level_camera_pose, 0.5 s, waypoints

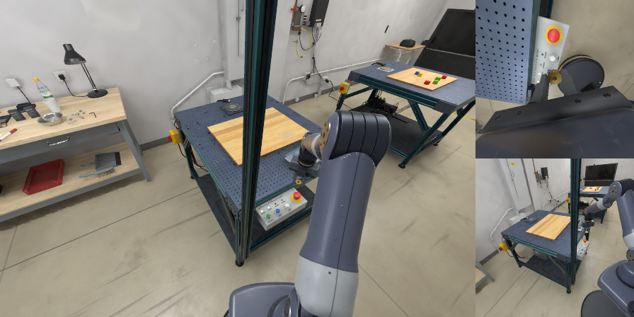R 273 640 532, -1 100 -1, 87 1 -49, 27. Base. Head 0 43. Camera 776, 0 68 73, 100 0 0
R568660383499600499587501451027 B500500500 E500500

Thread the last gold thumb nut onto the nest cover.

R568660383499600500587501451000 B616392611
